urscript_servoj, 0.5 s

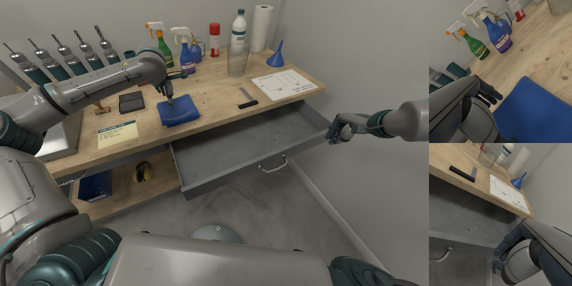R joints 47 107 147 126 71 73 -173, 455 -353 227, -1 -1 -100, 100 2 -1, 5, tips 15 37 122, 21 58 122, 4 58 123, -12 58 119, -28 60 108. L joints 118 54 70 99 -81 -88 92, 618 244 219, 0 0 -100, -94 -35 0, 69, tips 15 -5 122, 21 -90 123, 4 -90 123, -12 -90 120, -28 -91 104. Torso joints 710. Camera 123 7 610, 58 6 -81, 10 -100 0
servoj([0.8203, 1.8610, 2.5617, 2.2001, 1.2327, 1.2812, -3.0109]) # right
rq_move(241) # right
set_thumb([0.015, 0.037, 0.122]) # right
set_index([0.021, 0.058, 0.122]) # right
set_middle([0.004, 0.058, 0.123]) # right
set_ring([-0.012, 0.058, 0.119]) # right
set_little([-0.028, 0.060, 0.108]) # right
servoj([2.0656, 0.9429, 1.2156, 1.7193, -1.4128, -1.5372, 1.6122]) # left
rq_move(65) # left
set_thumb([0.015, -0.005, 0.122]) # left
set_index([0.021, -0.090, 0.123]) # left
set_middle([0.004, -0.090, 0.123]) # left
set_ring([-0.012, -0.090, 0.120]) # left
set_little([-0.028, -0.091, 0.104]) # left
set_torso([0.710])

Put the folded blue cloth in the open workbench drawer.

servoj([0.8166, 1.8554, 2.5646, 2.1967, 1.2293, 1.2841, -3.0118]) # right
rq_move(239) # right
servoj([2.0276, 0.7903, 1.1203, 1.7041, -1.4534, -1.5693, 1.9473]) # left
rq_move(64) # left
set_index([0.021, -0.089, 0.123]) # left
set_middle([0.004, -0.091, 0.123]) # left
set_ring([-0.012, -0.091, 0.120]) # left
set_little([-0.028, -0.091, 0.103]) # left
